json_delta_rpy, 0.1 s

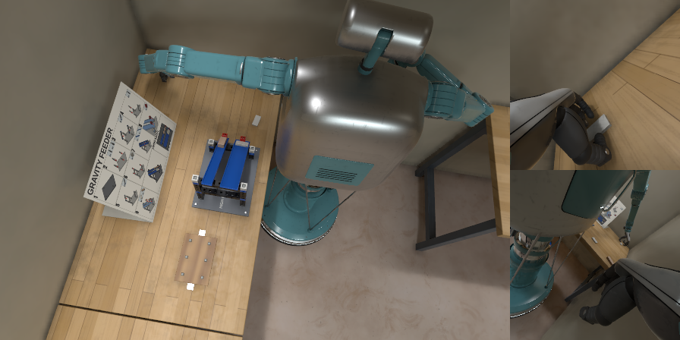R 303 -140 133, 0 0 -100, -14 99 0, 21, tips 15 22 125, 15 73 125, 6 43 74. L 324 703 5, 0 0 -100, -100 -3 0, 20, tips 17 -22 106, 17 -71 107, 6 -44 74. Base. Camera -559 245 1282, 36 1 -93, 14 -99 5

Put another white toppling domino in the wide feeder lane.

{"right": {"grip": 0.23}, "left": {"position": {"x": 0.0, "y": 0.3, "z": -2.9}}}
